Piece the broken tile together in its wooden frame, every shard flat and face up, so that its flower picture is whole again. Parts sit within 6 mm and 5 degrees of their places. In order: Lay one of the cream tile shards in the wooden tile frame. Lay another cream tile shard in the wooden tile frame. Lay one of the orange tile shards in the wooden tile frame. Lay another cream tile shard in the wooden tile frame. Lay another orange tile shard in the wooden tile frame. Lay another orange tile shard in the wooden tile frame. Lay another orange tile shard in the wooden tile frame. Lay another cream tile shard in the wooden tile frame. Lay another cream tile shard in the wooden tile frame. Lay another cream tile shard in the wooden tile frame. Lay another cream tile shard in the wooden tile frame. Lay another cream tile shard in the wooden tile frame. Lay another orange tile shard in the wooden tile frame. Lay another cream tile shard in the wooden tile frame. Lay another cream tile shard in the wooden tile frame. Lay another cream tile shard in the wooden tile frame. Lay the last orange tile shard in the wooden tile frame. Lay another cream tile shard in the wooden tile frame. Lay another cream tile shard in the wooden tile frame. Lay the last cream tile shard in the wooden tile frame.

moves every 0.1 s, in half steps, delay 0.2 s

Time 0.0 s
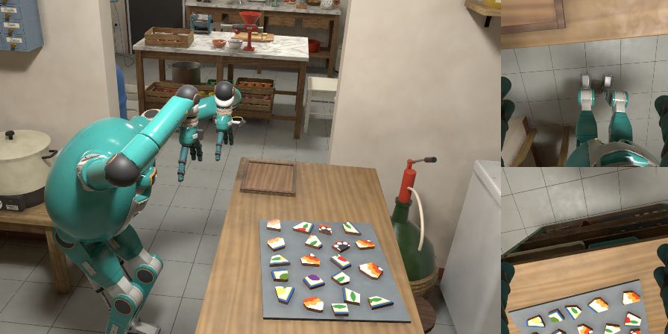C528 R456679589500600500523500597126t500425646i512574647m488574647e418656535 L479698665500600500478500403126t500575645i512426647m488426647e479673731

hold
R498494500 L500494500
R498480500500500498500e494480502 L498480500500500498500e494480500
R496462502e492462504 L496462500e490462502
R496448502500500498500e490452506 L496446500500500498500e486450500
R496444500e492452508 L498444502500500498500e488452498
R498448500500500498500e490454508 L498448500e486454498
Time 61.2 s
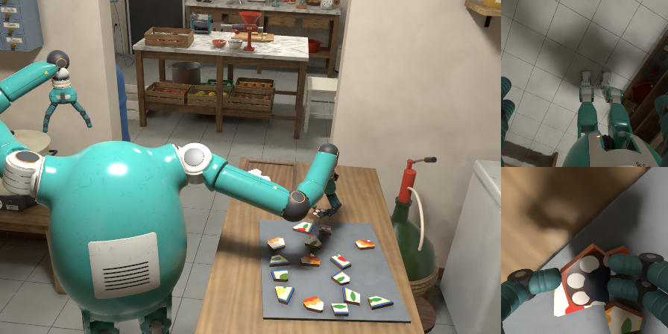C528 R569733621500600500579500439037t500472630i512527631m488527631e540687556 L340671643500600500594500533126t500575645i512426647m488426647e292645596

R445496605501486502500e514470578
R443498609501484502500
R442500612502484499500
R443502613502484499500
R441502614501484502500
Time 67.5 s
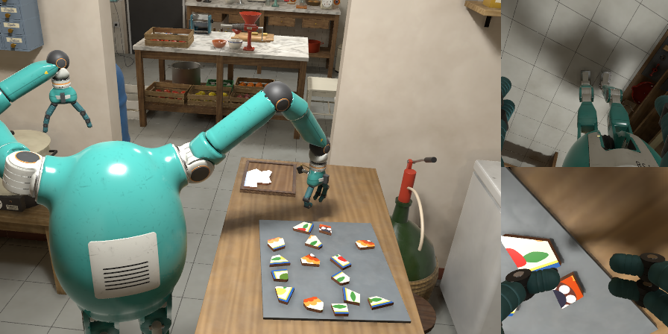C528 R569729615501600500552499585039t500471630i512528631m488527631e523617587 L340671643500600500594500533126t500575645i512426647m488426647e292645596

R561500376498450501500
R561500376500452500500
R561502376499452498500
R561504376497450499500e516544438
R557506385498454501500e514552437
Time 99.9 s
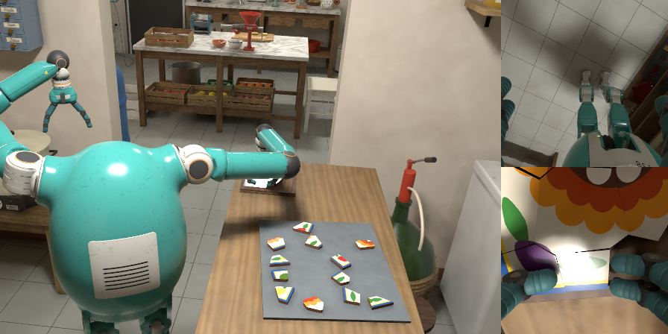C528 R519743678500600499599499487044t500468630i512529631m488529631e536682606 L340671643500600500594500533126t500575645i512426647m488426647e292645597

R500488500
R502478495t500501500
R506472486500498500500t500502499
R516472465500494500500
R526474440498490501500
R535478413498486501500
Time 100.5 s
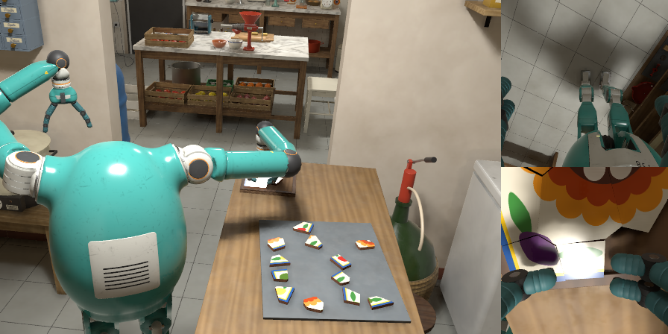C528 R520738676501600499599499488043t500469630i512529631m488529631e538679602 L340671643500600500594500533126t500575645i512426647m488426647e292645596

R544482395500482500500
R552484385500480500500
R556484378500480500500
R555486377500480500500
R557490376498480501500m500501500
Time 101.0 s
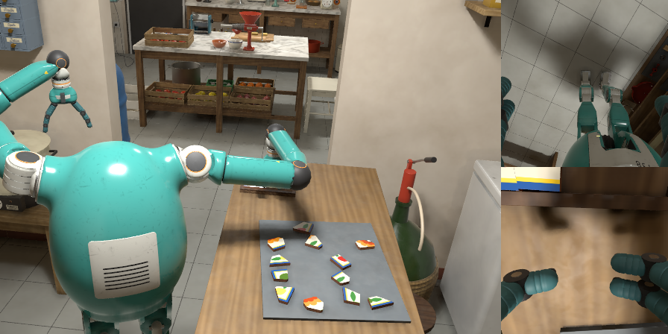C528 R531733650500600499600500504042t500469629i512529631m488529631e543682573 L340671643500600500594500533126t500575645i512426647m488426647e292645596

R557494376497480499500
R557498376497478499500
R554498375498478501500
R554498375500480500500
R552498376500480500500
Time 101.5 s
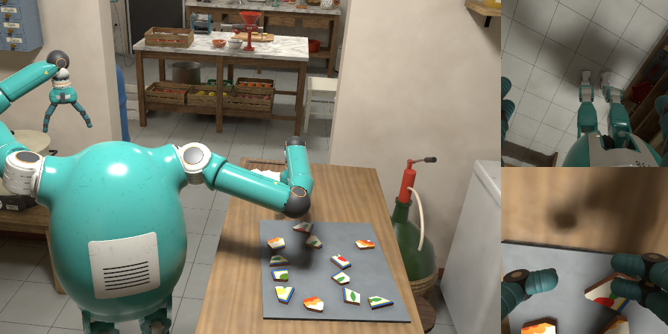C528 R547731615501600499597500523043t500470629i512529631m488529631e535684539 L340671643500600500594500533126t500575645i512426647m488426647e292645596

R553500373498478501500e446510418
R554504375498478501500e446512431
R555506377500480500500e449510443
R555506377499480498500e453514454
R553508378499478498500e459504462
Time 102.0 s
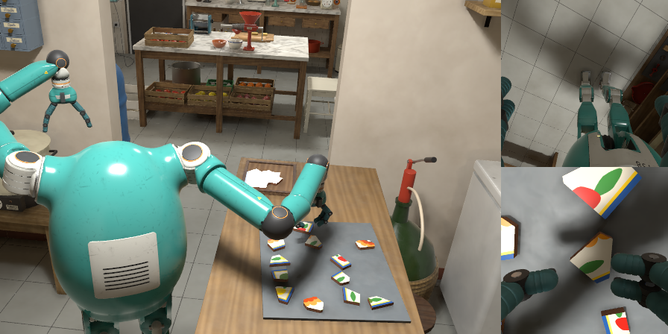C528 R562731581500600500591500542043t500470629i512529631m488529631e521685517 L340671643500600500594500533126t500575645i512426647m488426647e292645596

R552510380497478499500e467508474
R549512386498480501500e476512483
R540518404500484500500e485506487
R531522427499488498500
R520524454499492498500
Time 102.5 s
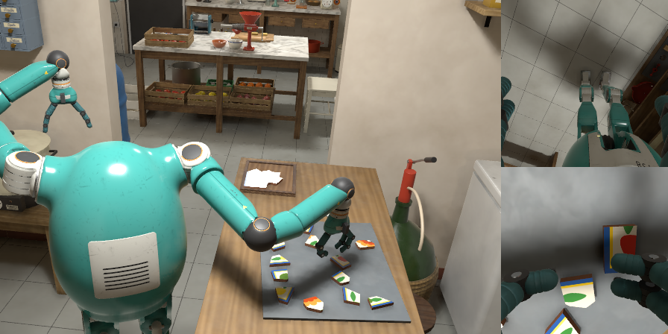C528 R575733548499600500582500558043t500470629i512529631m488529631e512687510 L340671643500600500594500533126t500575645i512426647m488426647e292645596

R510528479
R504520494
hold
hold
R501498502500498500500
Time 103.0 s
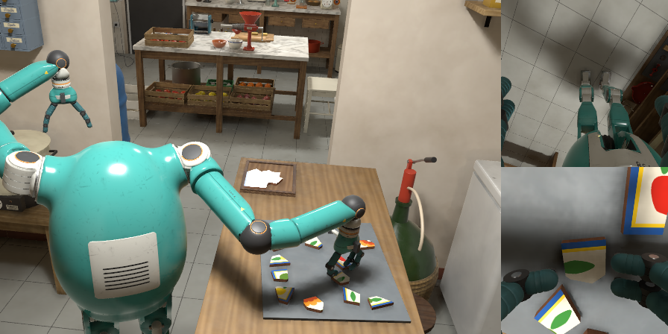C528 R579739539500600500579500562043t500470629i512529631m488529631e511688510 L340671643500600500594500533126t500575645i512426647m488426647e292645596

hold
R500500500
R500502500
R500516500
R502532499e496528509
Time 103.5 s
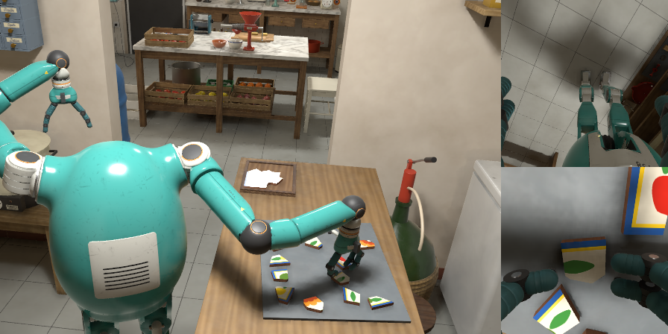C528 R579739540500600500578500562043t500470629i512529631m488529631e511688510 L340671643500600500594500533126t500575645i512426647m488426647e292645596

R501532497e495536512
R499524498t500504500i500496500m500497500e496528509
R500512500t500506500i500495500m500495500e497516504
R500504500t500505500i500495500m500495500
Rt500499500i500499500m500499500
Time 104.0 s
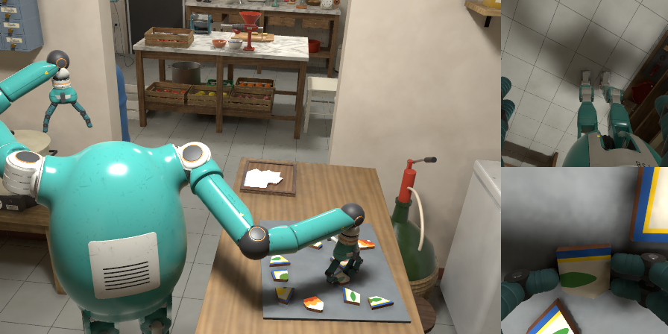C528 R579745539500600500578500562040t500471629i512528631m488528631e510694512 L340671643500600500594500533126t500575645i512426647m488426647e292645596

Rt500502499i500497499m500498499
Ri500497498
Rt500504499m500497499
R500500500i500497499
R500498500
R500494500
R498488501
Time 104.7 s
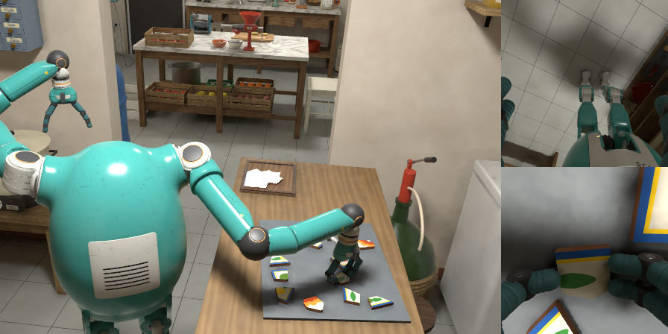C528 R579745539500600500578500562037t500472629i512526630m488527631e511695512 L340671643500600500594500533126t500575645i512426647m488426647e292645596

R496478506500496500500
R494470519500490500500t500504498i500496499m500497499
R484468548500478500500t500505498
R472470579500462500500i500495499m500496499
R463474605500448500500t500506497i500494498
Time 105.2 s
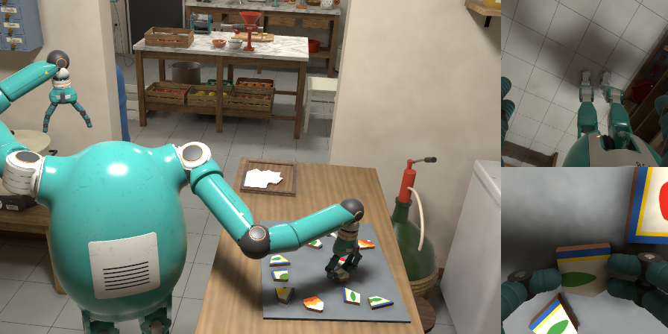C528 R578740542500600500575500567036t500473630i512526631m488526631e511692511 L340671643500600500594500533126t500575645i512426647m488426647e292645596

R460478621500442500500t500507497m500495498
R456484627500438500500i500493498m500494498
R454486628501438502500
R454488628501438502500t500508496i500492497e550504560
R454490628501436502500
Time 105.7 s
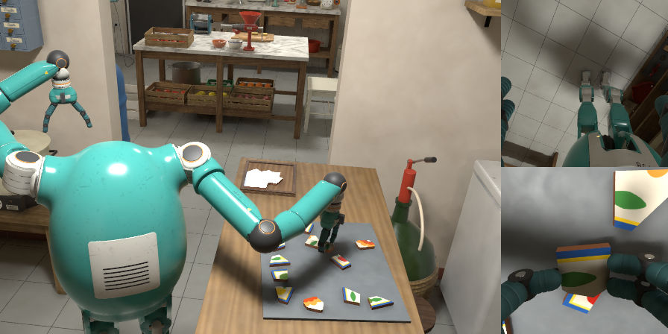C528 R567734573501600500532500595036t500473630i512526631m488526631e520691520 L340671643500600500594500533126t500575645i512426647m488426647e292645596

R454494628500438500500
R454496628500438500500
R453498631501436502500
R452500629501438502500
R454502628503438501500e542466602
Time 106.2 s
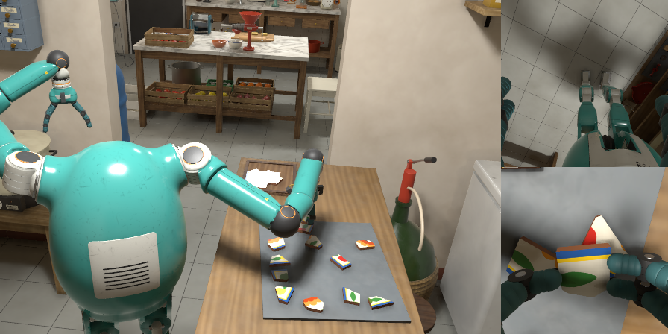C528 R555732608500600499472501596036t500473630i512526631m488526631e535690542 L340671643500600500594500533126t500575645i512426647m488426647e292645596

R455502625503438501500e535458606
R455502625500438500500
R454504628500438500500
R455508630503436501500
R456512627503438501500
